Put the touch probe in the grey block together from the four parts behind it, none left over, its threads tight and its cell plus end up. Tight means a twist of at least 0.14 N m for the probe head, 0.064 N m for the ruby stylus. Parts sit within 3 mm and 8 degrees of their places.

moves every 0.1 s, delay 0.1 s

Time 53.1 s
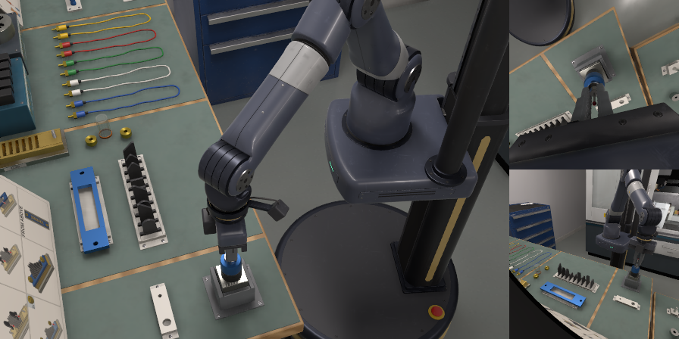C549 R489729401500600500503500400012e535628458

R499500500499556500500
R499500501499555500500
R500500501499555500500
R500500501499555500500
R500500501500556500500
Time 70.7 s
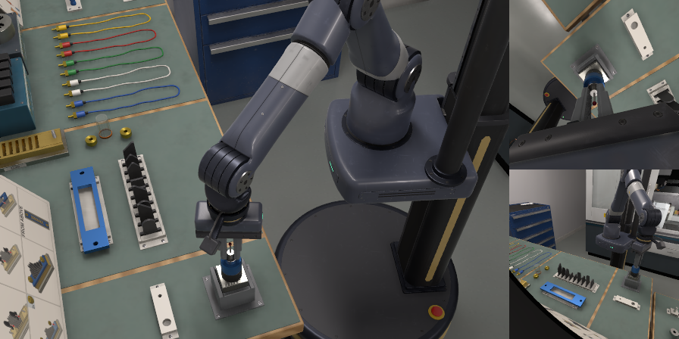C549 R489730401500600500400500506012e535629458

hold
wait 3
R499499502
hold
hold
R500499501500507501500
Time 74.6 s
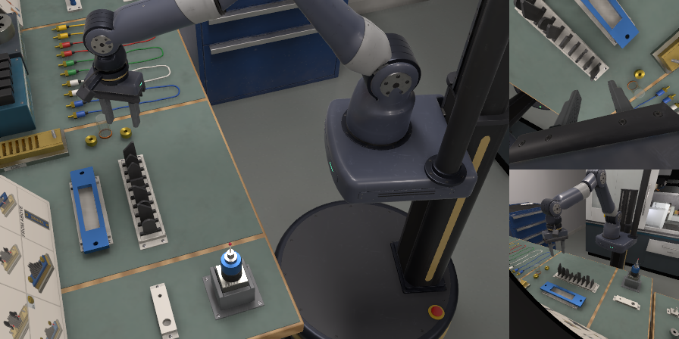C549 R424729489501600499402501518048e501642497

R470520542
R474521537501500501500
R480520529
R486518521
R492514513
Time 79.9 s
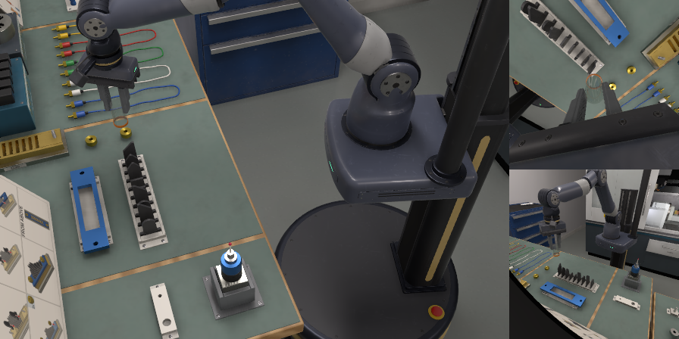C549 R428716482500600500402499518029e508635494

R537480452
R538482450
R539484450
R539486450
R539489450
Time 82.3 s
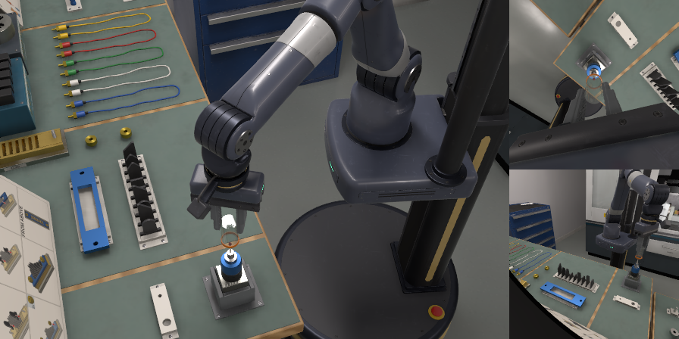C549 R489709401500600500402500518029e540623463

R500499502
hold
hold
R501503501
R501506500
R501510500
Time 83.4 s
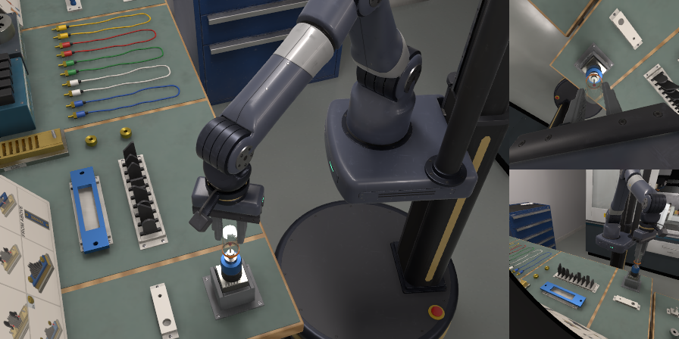C549 R489718401500600500402500518029e538625461

R501506501
R501504501
R501503501
R500503501
hold
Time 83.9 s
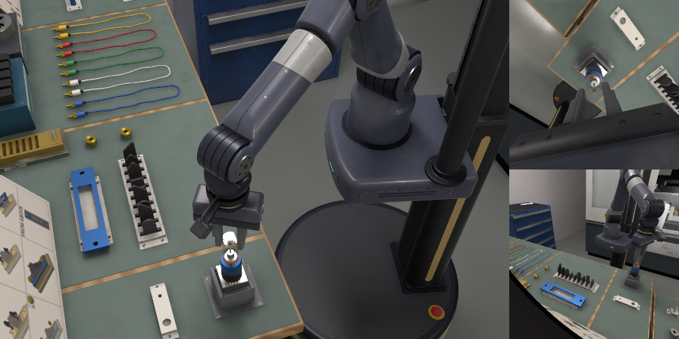C549 R489722401500600500402500518029e537626460

hold
hold
R501502501
R501505501
R501506501
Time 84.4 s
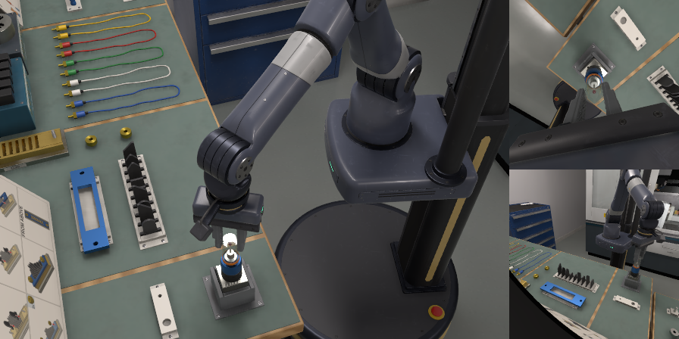C549 R489723401500600500402500518029e537627460

R500506501
R500508501
R500509501
hold
hold
R501504502
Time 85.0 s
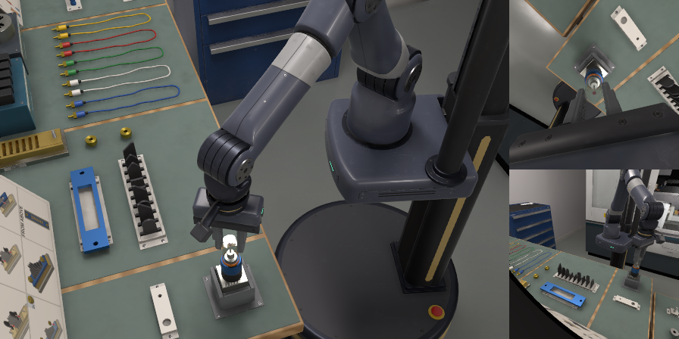C549 R489724401500600500402500518029e537627460

R501501502
R501499502
R501498502
hold
hold
R500498501500500500519
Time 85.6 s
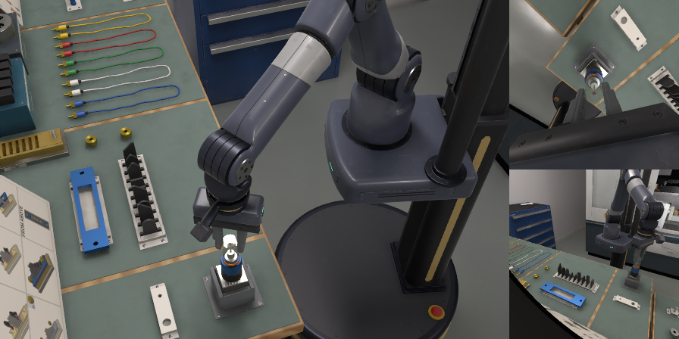C549 R489724401500600500402500518029e537626460

hold
hold
R501499501
hold
hold
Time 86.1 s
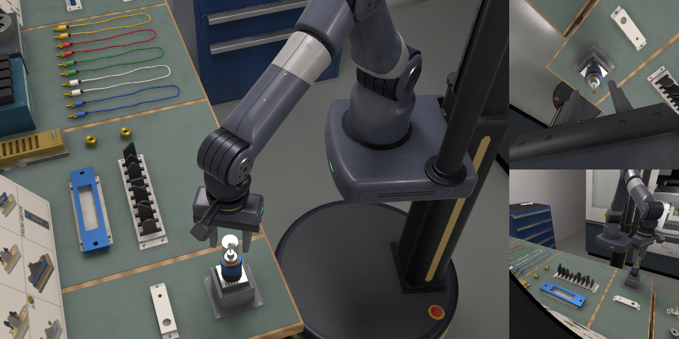C549 R489723401500600500402500518048e537626460

R500496501
R500490501
R501482501
R501475501
R501472501
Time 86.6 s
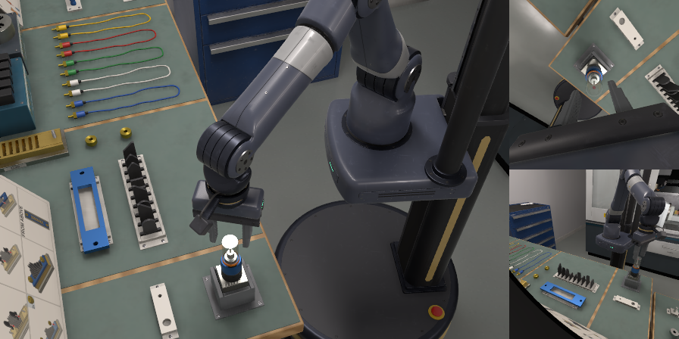C549 R489718401500600500402500518048e538625461

R501475502
R500480501
R500487501
R500493501
hold
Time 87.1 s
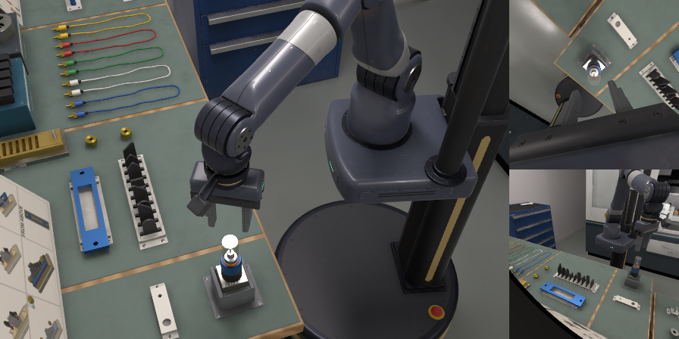C549 R489707401500600500402500518048e540623464

hold
hold
R501499501
hold
hold
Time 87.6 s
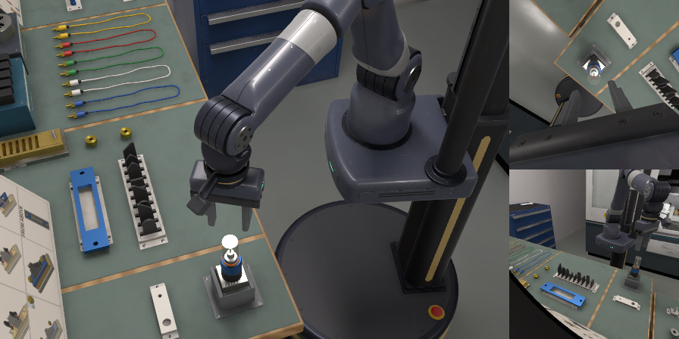C549 R489707401500600500402500518048e540623464

hold
hold
hold
hold
hold
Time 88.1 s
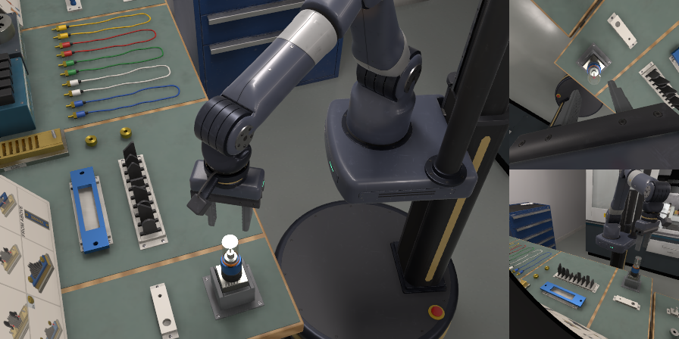C549 R489707401500600500402500518048e540623464

done
